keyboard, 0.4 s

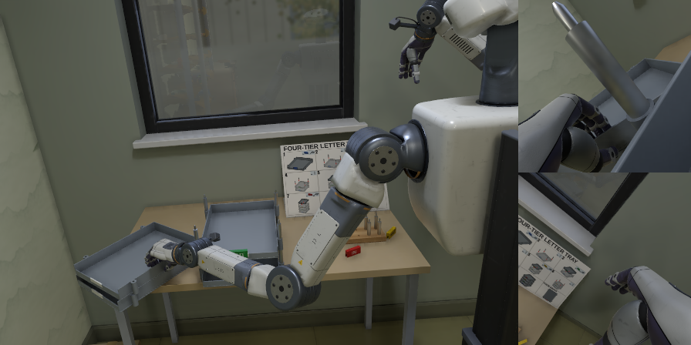R 468 208 1289, 0 100 0, -3 0 100, 96, tips 15 -12 123, 21 106 124, 4 106 125, -13 107 122, -28 104 102. L -358 694 1054, -41 86 31, 69 51 -51, 18, tips 15 -31 125, 21 -63 126, 4 -64 126, -12 -64 122, -28 -66 109. Base. Camera 761, -3 36 93, 100 8 0

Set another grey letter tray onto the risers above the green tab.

L> f7
